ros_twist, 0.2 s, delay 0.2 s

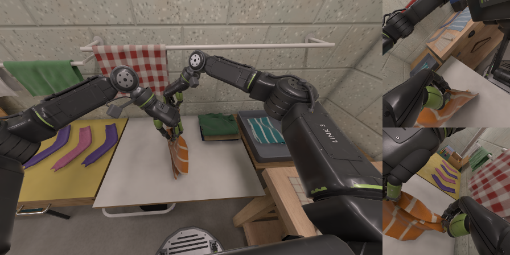R 579 -1 235, 0 1 -100, 17 98 1, 0, tips 17 43 122, 21 57 125, 4 54 124, -13 52 121, -28 54 110. L 414 24 236, 0 1 -100, 30 95 1, 0, tips 16 -43 122, 20 -58 125, 4 -58 125, -13 -53 122, -27 -56 109. Base. Head -8 45. Camera 105 -11 587, 70 -10 -71, -14 -99 0

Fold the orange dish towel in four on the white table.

right_twist: {linear: {x: -0.009, y: -0.082, z: 0.089}, angular: {x: -0.03, y: 0.00, z: 0.04}}
right_gripper: {position: 0.000}
right_thumb: {thumb_x: 0.000, thumb_y: 0.000, thumb_z: 0.000}
right_index: {index_x: 0.000, index_y: 0.000, index_z: 0.000}
right_middle: {middle_x: 0.000, middle_y: 0.000, middle_z: 0.000}
right_ring: {ring_x: 0.000, ring_y: 0.000, ring_z: 0.000}
right_little: {little_x: 0.000, little_y: 0.000, little_z: 0.000}
left_twist: {linear: {x: -0.010, y: -0.079, z: 0.090}, angular: {x: 0.00, y: 0.00, z: 0.00}}
left_gripper: {position: 0.000}
left_thumb: {thumb_x: 0.000, thumb_y: 0.000, thumb_z: 0.000}
left_index: {index_x: 0.000, index_y: 0.000, index_z: 0.000}
left_middle: {middle_x: 0.000, middle_y: 0.000, middle_z: 0.000}
left_ring: {ring_x: 0.000, ring_y: 0.000, ring_z: 0.000}
left_little: {little_x: 0.000, little_y: 0.000, little_z: 0.000}
cmd_vel: {linear: {x: 0.000, y: 0.000}, angular: {z: 0.00}}
head: {pan: 0.00, tilt: 0.00}
